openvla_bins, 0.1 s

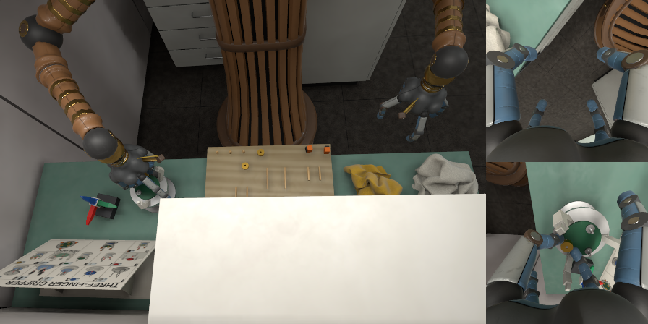R -335 48 1076, 11 33 94, -67 72 -18, 24, tips 0 -22 179, 120 0 175, 0 22 179, -125 0 173. L 559 -162 1080, 10 33 94, -99 2 10, 150, tips 0 85 179, 85 0 179, 0 -84 179, -84 0 179. Base. Camera 1125, -10 -33 -94

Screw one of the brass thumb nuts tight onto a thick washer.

128 128 127 124 115 91 36 128 128 128 128 128 128 128 128 128 128 128 128 128 128 128 128 128 128 196 128 128 128 128 128 128 128 128 128 128 128 128 128 128 128
